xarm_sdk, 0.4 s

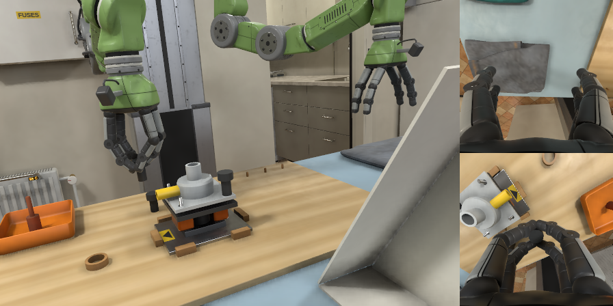R 492 -211 130, 0 -1 -100, -51 -86 1, 0, tips 19 -5 147, 18 6 147, -18 5 146, -18 -6 146. L 478 386 153, 0 0 -100, 0 -100 0, 126, tips 18 74 147, 18 -74 147, -18 -74 147, -18 74 147. Base. Camera 1091 -290 280, -89 38 -25, 41 91 -9
right.set_servo_cartesian([491.8, -210.8, 130.1, 179.6, 0.0, -30.5])
right.set_gripper_position(0)
right.move_thumb(19.0, -5.4, 146.6)
right.move_index(18.4, 5.6, 146.8)
right.move_middle(-18.4, 5.5, 146.5)
right.move_ring(-18.4, -5.7, 146.3)
left.set_servo_cartesian([478.3, 385.9, 152.9, -180.0, 0.1, 0.0])
left.set_gripper_position(850)
left.move_thumb(18.4, 74.0, 146.6)
left.move_index(18.4, -74.1, 146.5)
left.move_middle(-18.4, -74.1, 146.5)
left.move_ring(-18.4, 74.1, 146.5)
base.move(0.0, 0.0, 0.0)

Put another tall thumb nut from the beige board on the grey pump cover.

right.set_servo_cartesian([523.7, -184.7, 150.0, 180.0, 0.0, 11.5])
right.move_thumb(18.9, 3.0, 142.7)
right.move_index(18.4, -7.7, 140.4)
right.move_middle(-18.4, -7.0, 140.5)
right.move_ring(-18.4, 7.1, 140.4)
left.set_servo_cartesian([477.9, 386.1, 153.1, -180.0, 0.1, 0.0])
